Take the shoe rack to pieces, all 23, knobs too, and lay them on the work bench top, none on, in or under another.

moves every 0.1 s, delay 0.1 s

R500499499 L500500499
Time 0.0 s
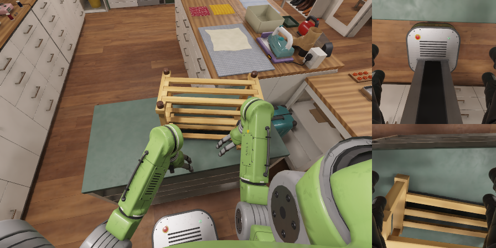C556 R551666331500600500402500482126t518426647i518574647m482574647r482426647e542629259 L483666307500600500598500518126t518574647i518426647m482426647r482574647e447628243

R495496500502501500500t500506500i500494500m500494500r500506500
R486490501505503501500t500512500i500489500m500489500r500511500
R476482503509505502500t500511500i500489500m500489500r500511500
R468475505512508503500t500509499i500490499m500490499r500510499 L499499499
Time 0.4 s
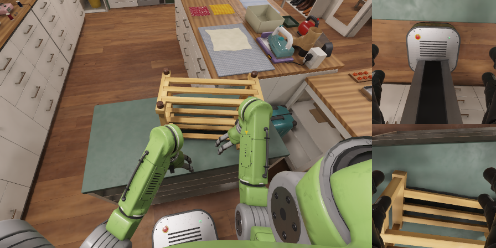C557 R545662332499600507401500486110t518437647i518563647m482563647r482437647e542630257 L483666307500600500598500518126t518574647i518426647m482426647r482574647e447628243

R465471507514510504500t500506500i500489500m500489500r500511500
R468470508515511505500t500505500i500489500m500489500r500511500e501506497
R474470511515511505500t500505500i500488500m500488500r500512500e501500498
R478469512514512506500t500507500i500489500m500489500r500511500e500497501
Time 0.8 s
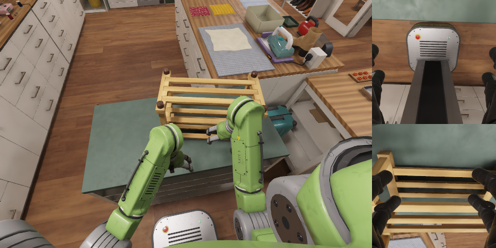C556 R532649337497596528400496501089t518445647i518550647m482550647r482450647e543632256 L483665307500600500598500518126t518574647i518426647m482426647r482574647e448628244

R484467515513513507500t500508500i500489500m500489500r500511500
R491466518512513507500t500508500i500488500m500488500r500512500
R499465521510514507500t500509500i500488500m500488500r500512500
R505463524509515507500t500509500i500488500m500488500r500512500e496492524
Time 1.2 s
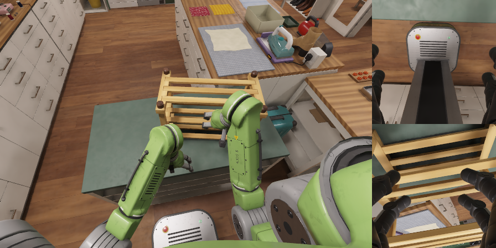C556 R528635345495589545403485519065t518455647i518536647m482536647r482464647e542632262 L483665307500600500598500518126t518574647i518426647m482426647r482574647e448628244

R513463527507516507500t500509500i500488500m500488500r500512500
R521463529505516508500t500511500i500489500m500489500r500511500
R527465529503516508500t500512500i500494500m500494500r500506500
R532467529501515507500t500512500i500496500m500496500r500504500
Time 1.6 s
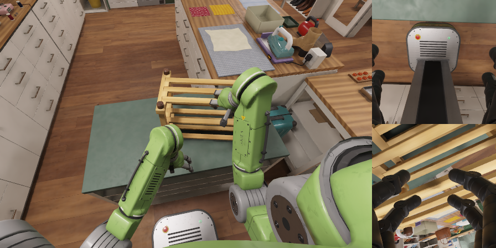C556 R536620358497585552413472540039t518469647i518523647m482523647r482477647e541626276 L483666307500600500598500518126t518574647i518426647m482426647r482574647e448628243

R535470529498515506500t500501499i500497499m500497499r500503499
R538472529497515506500t500512496i500479493m500479493r500521493
R538475527496515506500t500504500i500499500m500499500r500501500
R538479525495514505500
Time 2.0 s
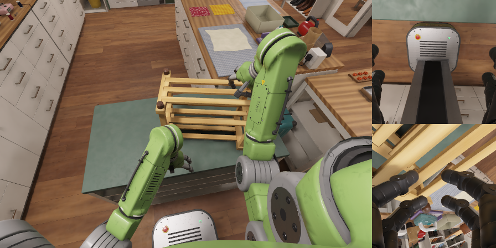C557 R552609370500588548427467560016t518480645i518511644m482511644r482489644e546612291 L483666307500600500598500518126t518574647i518426647m482426647r482574647e447628243

R537483524494514505500t500499502
R538485523494514505500
R539488523492514505500t500501500
R540491523491514505500
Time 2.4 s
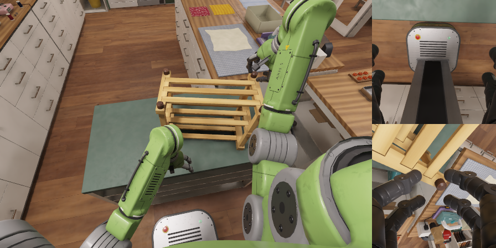C557 R568602381501593538443470577026t518479647i518520647m482520647r482480647e554597302 L483666307500600500598500518126t518574647i518426647m482426647r482574647e447628243

R539495522491514505500
R538499520490514505500
R536503518489514505500
R534506517489514504500
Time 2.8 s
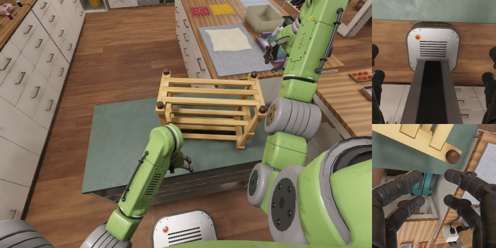C557 R587602390499598519465481592026t518479647i518520647m482520647r482480647e563583314 L483666307500600500598500518126t518574647i518426647m482426647r482574647e447628243

R530509514491512504500
R524510510493510503500
R515507505495506501500
R505503501
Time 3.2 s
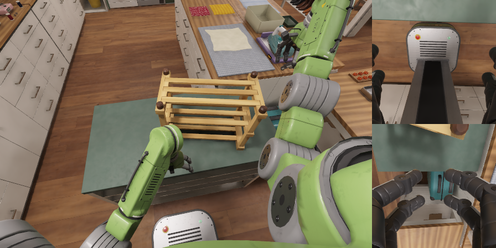C557 R595606393497600509478490597026t518479647i518520647m482520647r482480647e570576323 L483666307500600500598500518126t518574647i518426647m482426647r482574647e447628242

hold
R497500498501500500500
hold
hold
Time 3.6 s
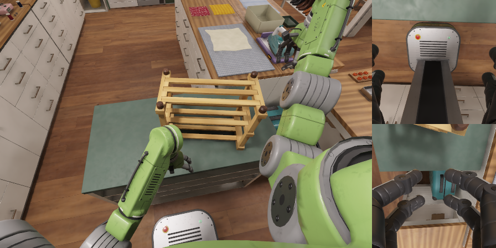C557 R596606394497599510478490597026t518479647i518520647m482520647r482480647e570577323 L483666307500600500598500518126t518574647i518426647m482426647r482574647e447628243

hold
hold
R499498497
hold
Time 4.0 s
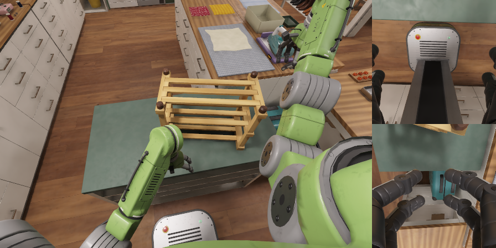C557 R595606394497599510478490597026t518479647i518520647m482520647r482480647e570577323 L483666307500600500598500518126t518574647i518426647m482426647r482574647e447628243

hold
hold
hold
B499500502
B494500513
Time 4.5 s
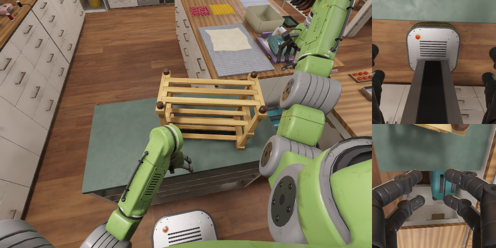C557 R596606393497599510478490597026t518479647i518520647m482520647r482480647e570577323 L483666307500600500598500518126t518574647i518426647m482426647r482574647e447628243

B485499530
B478498544
B477498545
B483499535
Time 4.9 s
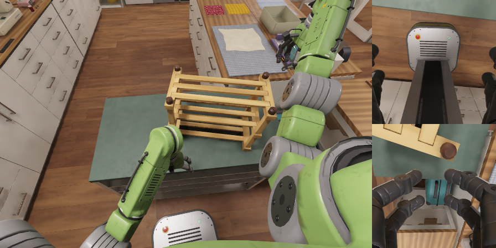C557 R596605393497599510478490597026t518479647i518520647m482520647r482480647e571577323 L483666306500600500598500518126t518574647i518426647m482426647r482574647e447628244

B492500517
hold
hold
hold
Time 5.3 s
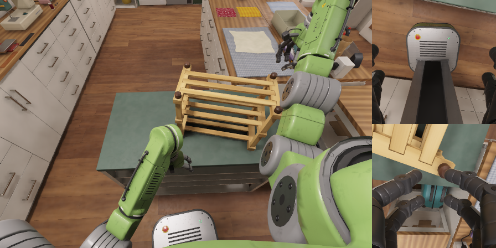C557 R596606394497600509478490597026t518479647i518520647m482520647r482480647e570577323 L483666307500600500598500518126t518574647i518426647m482426647r482574647e447628243

hold
hold
hold
hold
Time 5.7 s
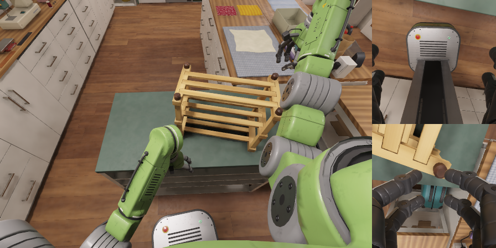C557 R596606393497599510478490597026t518479647i518520647m482520647r482480647e570577323 L483666306500600500598500518126t518574647i518426647m482426647r482574647e447628242

hold
R499501502
hold
R499501499 L499502499
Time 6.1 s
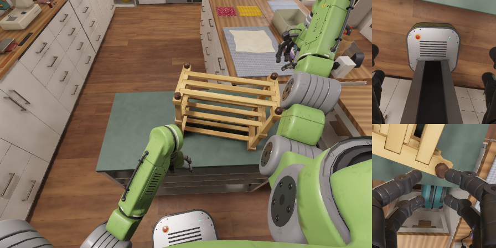C557 R595606394497599510478490597026t518479647i518520647m482520647r482480647e570577323 L483666307500600500598500518126t518574647i518426647m482426647r482574647e447628243

R499506496e500509500 L499508497e500509500
R499514496e500517500 L499516497e500517500
R499521497e500522501 L499521498e500521501
R499520499e500521501 L499520499e501521501
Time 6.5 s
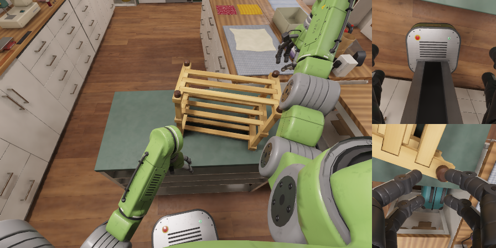C557 R596607394497599510478490597026t518479647i518520647m482520647r482480647e570576323 L483667307500600500598500518126t518574647i518426647m482426647r482574647e447627243

R499515499e500516501 L499516500e501517501
R499506499
hold
hold
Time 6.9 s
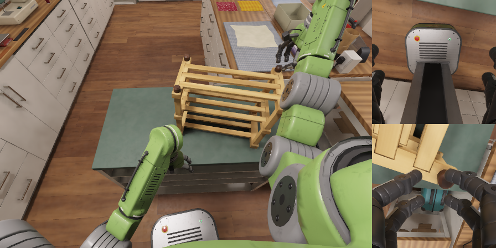C557 R596606393497599510478490597026t518479647i518520647m482520647r482480647e570577323 L483666307500600500598500518126t518574647i518426647m482426647r482574647e447628242

hold
L500500498
L500500501t500497500i500503500m500503500r500497500
R498499501 L499499511502500499500t500492500i500509500m500509500r500491500
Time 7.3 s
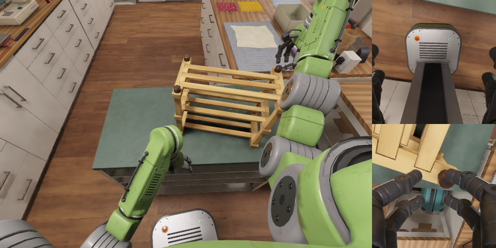C557 R596606393497599510478490597026t518479647i518520647m482520647r482480647e570577323 L483667307500600500598500518126t518573647i518427647m482427647r482573647e447628243

R498499502500501499500 L499496522505500498500t500488500i500512500m500512500r500488500e505501511
R498499503501503499500 L503483530508500498500t500490500i500511500m500511500r500489500e508497517
R498499503501503499500 L507470534510500498500t500492500i500511500m500511500r500489500
R499499504500504499500e498496504 L511459533510500498500t500494500i500511500m500511500r500489500e507496514
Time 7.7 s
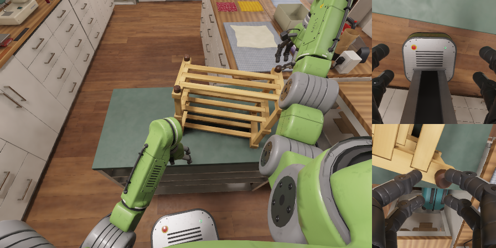C557 R595607395498599510481490598026t518479647i518520647m482520647r482480647e570578324 L485658321503599512598495518099t518559647i518443647m482443647r482557647e450627249

R501498505500505499500 L512455529509500499500t500495500i500511500m500511500r500489500
R502498505500505499500 L513452527507500499500t500494500i500511500m500511500r500489500
R503498505499505499500 L512453526506500500500t500493500i500511500m500511500r500489500
R503498504499505500500 L510452527505500500500t500492500i500511500m500511500r500489500
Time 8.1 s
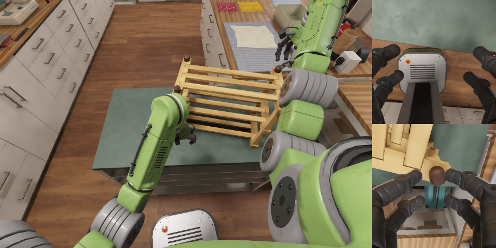C557 R597607398500600509488491599026t518479647i518520647m482520647r482480647e570576327 L490641332504598520598493517081t518552647i518455647m482455647r482545647e456618260

R502499503498505501500 L508452528504500500500t500491500i500512500m500512500r500488500
R501500502497505500500 L505453530t500491500i500512500m500512500r500488500
R498500502497505500500 L504455532t500491500i500512500m500512500r500488500
R496501501497505500500 L501458534499500500500t500490500i500513500m500513500r500487500
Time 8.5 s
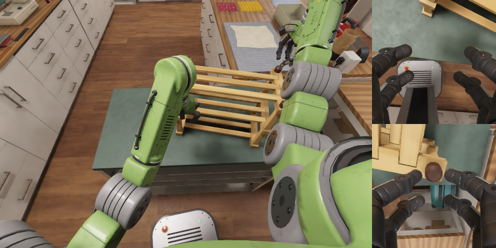C557 R597607400500600505495495600026t518479647i518520647m482520647r482480647e571573330 L493621346503597523598493517055t518540647i518469647m482469647r482531647e462602273

R495502500496504500500 L498462536497500501500t500488500i500506500m500506500r500494500
R496503499497503500500 L494468540495500501500t500488500i500506500m500506500r500494500
R498504498498501500500 L491475542492500501500t500488500
R499504498 L488487538489500501500t500490497i500518494m500518494r500482494
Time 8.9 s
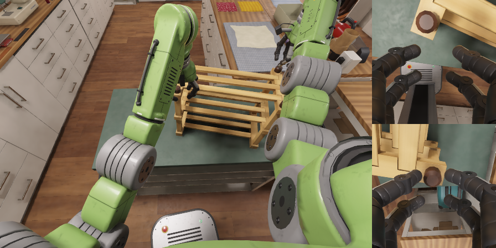C557 R596609400500600500499500600026t518479647i518520647m482520647r482480647e570572331 L491607364501599511598497518029t518524647i518479647m482479647r482521647e465583290

R499503498 L487497530489500501500t500498500i500501500m500501500r500499500
R499502497 L491507517492500500500t500499501
L495511505496500500500t500500501
R498499496 L498509498
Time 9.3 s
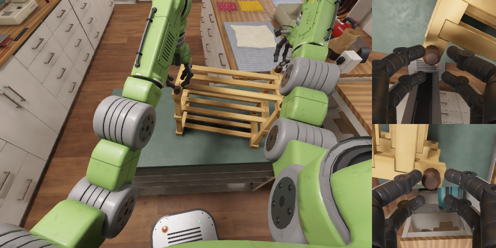C557 R596610400500600500499500600026t518479647i518520647m482520647r482480647e570573330 L488609370500600500598500518025t518521647i518480647m482480647r482520647e465574301

L499503497i500499500m500499500r500501500
hold
hold
hold
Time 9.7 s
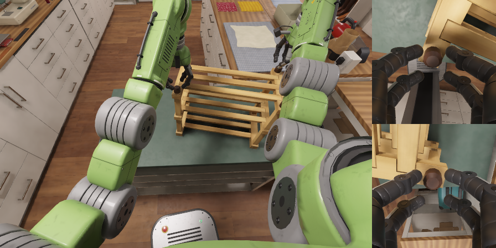C557 R596611400500600500499500600026t518479647i518520647m482520647r482480647e570573331 L488610371500600500598500518026t518521647i518479647m482479647r482521647e465575301

R499499498
R499498497 L498499497
hold
R498498496
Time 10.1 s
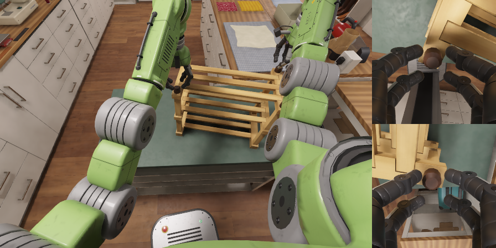C557 R596610400500600500499500600026t518479647i518520647m482520647r482480647e570573331 L488610370500600501598500518026t518521647i518479647m482479647r482521647e465575301

hold
hold
hold
R499499497500524500500
R499499497500543500500 L498500498
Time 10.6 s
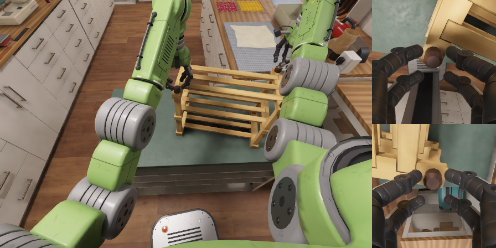C557 R596610400500600500503500600026t518479647i518520647m482520647r482480647e570573331 L488610371500600500598500518026t518521647i518479647m482479647r482521647e465575301

R499504496500533500500 L498505496
R499509496 L498510495
R499512496 L498513496
R499512497 L499512498
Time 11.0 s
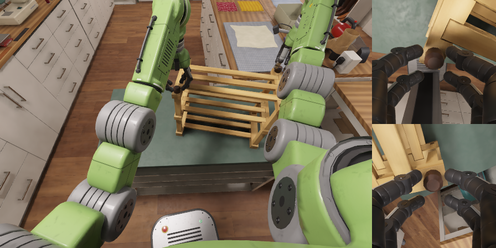C557 R596614399500600500540500591026t518479647i518520647m482520647r482480647e570578331 L488614370500600501598500518026t518521647i518479647m482479647r482521647e465579300

R499507497 L499507499
L499502498
R498499497
hold
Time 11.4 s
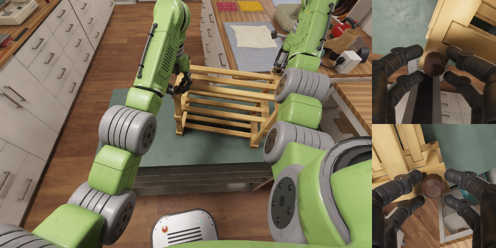C557 R596616399500600500540500592026t518479647i518520647m482520647r482480647e570580331 L488616370500600500598500518026t518521647i518479647m482479647r482521647e465581300

L499499498
hold
hold
R498498497
hold
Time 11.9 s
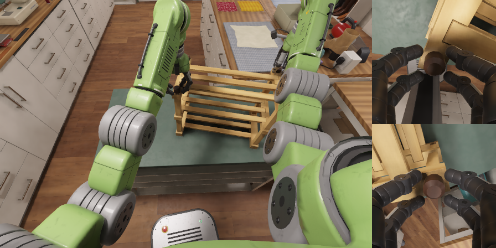C557 R596616399500600500540500592026t518479647i518520647m482520647r482480647e570580331 L488616370500600500598500518026t518521647i518479647m482479647r482521647e465581300

hold
hold
R499498497500498500500t500505500i500495500m500495500r500505500 L499499498500498500500t500495500i500505500m500505500r500495500
R499498497500496500500 L499499498500496500500
Rt500505500i500495500m500495500r500505500 L499499498500496500500t500495500i500505500m500505500r500495500
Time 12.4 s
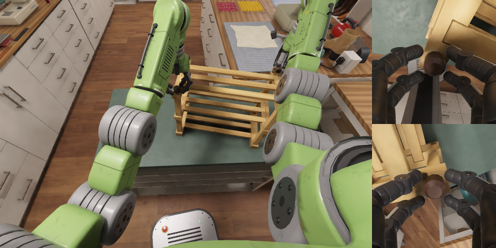C557 R596616399500600500538500592021t518482647i518518647m482518647r482482647e570580331 L488616370500600500598500520021t518518647i518481647m482481647r482519647e465581300

Rt500505500i500495500m500495500r500505500 Lt500495500i500505500m500505500r500495500
Rt500505500i500495500m500495500r500505500 Lt500495500i500505500m500505500r500495500
Rt500505500i500495500m500495500r500505500 Lt500495500i500505500m500505500r500495500
Rt500505500i500499500m500495500r500505500 Lt500495500i500506500m500506500r500494500
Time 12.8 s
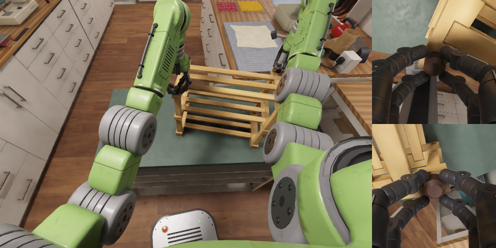C557 R596616399500600500537500593009t518488647i518513647m482512647r482488647e570580331 L488616370500600500597500523009t518512647i518487647m482487647r482513647e465581300

Rt500505500m500495500r500505500 Lt500495500i500506500m500506500r500494500
Rt500499500m500494500r500505500 L499499498t500501500i500506500m500506500r500499500
Rt500502499i500497499m500498499r500502499 Lt500497499i500504498m500504498r500496498
Rt500506498i500491497m500494497r500505497 Lt500494497i500508495m500508495r500490495
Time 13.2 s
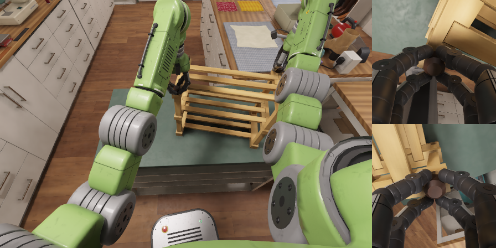C557 R596616399500600500537500593007t519490647i518513647m482508647r482493647e570580331 L488616370500600500597500523002t519510647i518492647m482492647r482510647e465581300

R499498498500496499500t500508497i500488496m500492496r500508496 L499499498500497500500t500490495i500512493m500513493r500485493
R499498497500479499500i500490496m500491496r500508496e499500502 L499499498500478500500t500491496i500512494e500497502
R498498497501461500500t500506497i500491496m500491496e500501501 L499498498500458500500r500487494e500497502
R498498497501452500500r500508497e500502501 L499498498500448500500i500510496m500509496r500489495e500498502
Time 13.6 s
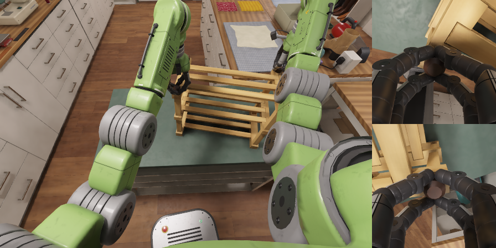C557 R596617399500600500517500599000t519494646i518509646m482506646r482494646e570581330 L488617370500600500590500543000t519507646i518494645m482494645r482507646e465580300

R499498497500450500500i500491497m500491496r500509497e501501502 L499498498501446500500i500511495m500511495r500488495e500499502
R499498497500450500500t499506498i500490496m500490496r500510496e501500503 L499498498501445500500e500499502
R499498497500450500500t499507497i500489495m500489494r500512494 L499499498500445500500
R499498497500450500500i500488495m500488494e500497501 L499499498500446500500t499492497e501500504
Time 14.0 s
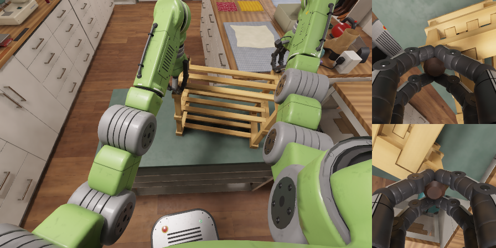C557 R596616399500600500447500585000t519495646i518508646m482506646r482494646e570580330 L488616370500600500532500595000t519507646i518494646m482494645r482507646e465580300

R498498497500450500500t499507497r500512494e501499503 L498499498500446500500e500498503
R498498497500450499500e500501502 L499498498500446500500e500498502
R498498497500450499500e499501501 L499498498500445500500e500499503
R498498497500449500500e500500501 L499499498500445500500e500499503
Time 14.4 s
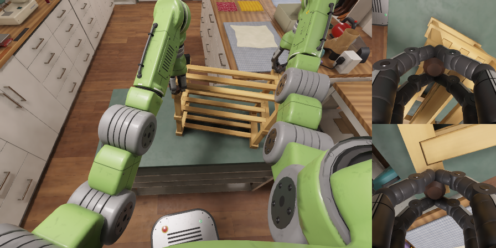C557 R596616399500600500404500527000t519495646i518508646m482506646r482494646e570580331 L488616370500600500455500589000t519506646i518494646m482494645r482507646e465580300

R499498497500449500500 L498499498500446500500
R499498497500450500500e500497501 L499498498500446500500e500500503
R499498497501450500500e500500502 L499498498500446500500e500498502
R499498496501450500500e501502501 L499499498500446500500e500498502
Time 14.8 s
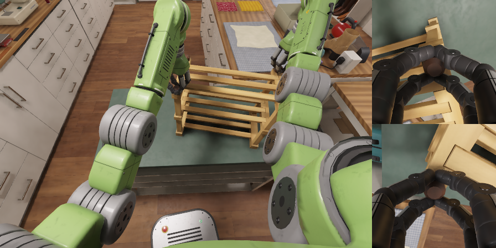C557 R596616399500600500411499455000t519495646i518508646m482506646r482494646e570580330 L488617370500600500405500530000t519506646i518494646m482494645r482507646e465580300

R499498496500450500500e500501502 L499499497500445500500e500500502
R499498497500450499500e501500503 L498498498500445500500e500500502
R498498497500450500500e500500502 L498499498500446500500e500500502
R498498497500450500500e500500502 L499499498500446500500e500499502
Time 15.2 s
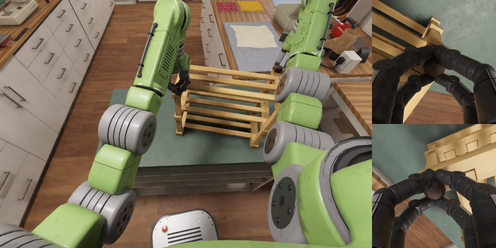C557 R596616399500600499473499404000t519495646i518508646m482506646r482494646e570580331 L488616370500600499417500444000t519506646i518494646m482494645r482506646e465580300

R498498497501450500500e500501502 L499499498501446500500e500500502
R499498497501449500500e500501501 L499498498501446500500e500500502
R499498497500449500500 L499499497500445500500
R499498497500450500500e500496501 L499499498500445500500e501501503
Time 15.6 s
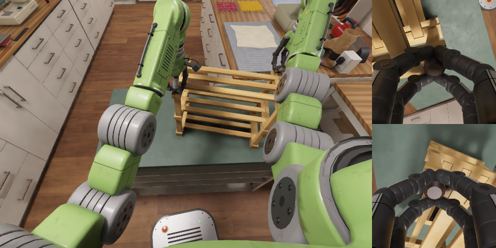C557 R596616399500600499546500411000t519495646i518508646m482506646r482494646e570579331 L488616370500600500483500401000t519506646i518494646m482494645r482506646e465580300

R498498497501450500500 L499499498500446500500
R498498497501450500500 L499499498500446500500
R499498497500453499500 L499499498501449500500
R499498497500471499500 L499499498501468500500
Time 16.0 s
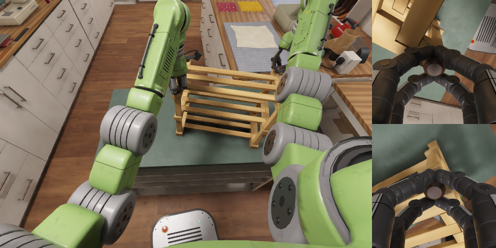C557 R596616399500600500590500456000t519495646i518508646m482506646r482494646e570577330 L488617370500600500550500413000t519506646i518494646m482494645r482506646e465582301

R499498497500489500500
Rt499506497i500490495m500490495r500510495 L499499498500498500500t499493497i500510496m500510496r500489495
Rt499504498i500492496m500492496r500508496 Lt499495498i500508497m500508497r500491496
hold
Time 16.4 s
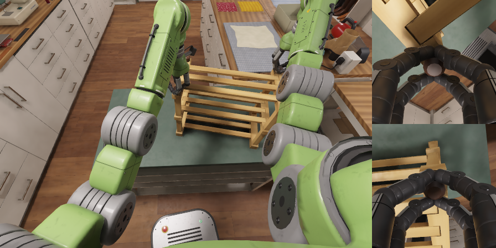C557 R596616399500600500596500473000t519495646i518508646m482506646r482494646e570577329 L488617370500600500566500425000t519506646i518494646m482494646r482507646e465582301

Ri500492497r500509497
hold
L498499497
hold
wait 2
